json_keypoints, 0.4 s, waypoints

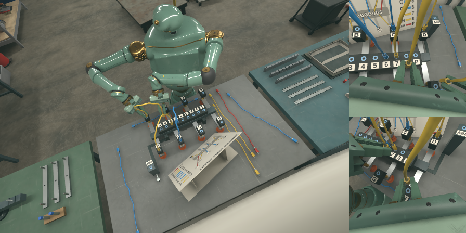R 429 -236 194, 31 54 -78, 87 -50 0, 15. L 441 -118 203, 63 5 -77, 6 -100 -1, 15. Base. Camera 969 47 1087, -49 -9 -87, 4 99 -13
{"right": {"points": [391.3, -300.0, 288.5, 413.7, -227.0, 194.3, 443.7, -244.3, 194.4]}, "left": {"points": [365.3, -123.6, 295.8, 442.3, -135.5, 202.9, 440.1, -100.9, 203.1]}, "base": [0.0, 0.0, 0.000]}

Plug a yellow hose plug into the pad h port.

{"right": {"points": [351.5, -314.5, 265.7, 398.4, -242.1, 181.7, 413.9, -254.8, 181.7]}, "left": {"points": [399.6, -116.6, 260.5, 487.7, -119.1, 178.5, 485.9, -98.8, 178.4]}, "base": [-0.1, -0.1, -0.001]}
